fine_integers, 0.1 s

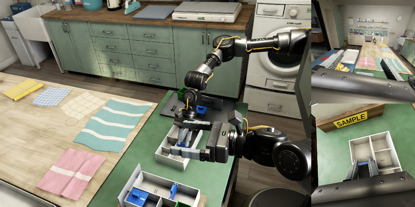R 587 101 932, 12 56 -82, 98 -21 0, 27. L 515 413 1300, 100 -6 -7, -7 -98 -18, 110. Base. Camera 407 858 1769, 28 -74 -61, -96 -27 -11
58711,10127,93234,-20815,-16874,-6620,2702,51548,41294,130014,-22205,2761,-20821,11000,0,0,0

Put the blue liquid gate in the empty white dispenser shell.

58637,10102,93166,-20817,-16880,-6620,6702,51564,41298,130004,-22205,2762,-20822,11000,2,0,3
